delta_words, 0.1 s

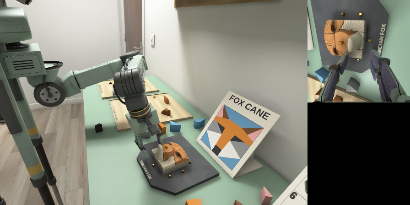R 2 392 455, 25 96 13, -85 28 -45, 52. Base. Camera 1311, 1 45 89, 100 -2 0

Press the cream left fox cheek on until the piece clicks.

R left 5 down 4 near 5 tipaway 0 B500500500
